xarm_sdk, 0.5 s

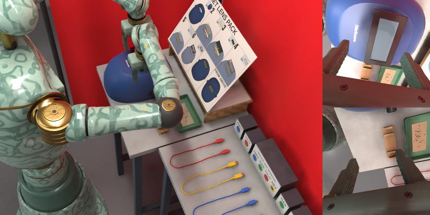R 430 -116 1111, 0 0 -100, 97 -26 0, 61. L 506 47 1101, 1 0 -100, 97 -25 1, 85. Base. Camera -110 -893 2249, 36 45 -81, 81 -58 4
right.set_servo_cartesian([429.8, -115.7, 1110.5, 180.0, -0.1, 75.2])
right.set_gripper_position(474)
left.set_servo_cartesian([506.0, 46.6, 1100.9, 179.5, 0.0, 75.5])
left.set_gripper_position(658)
base.move(0.0, 0.0, 0.0)

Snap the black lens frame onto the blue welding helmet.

right.set_servo_cartesian([429.6, -115.2, 1110.6, 179.9, -0.1, 75.2])
left.set_servo_cartesian([471.4, 77.0, 1150.7, 179.8, -0.1, 75.5])
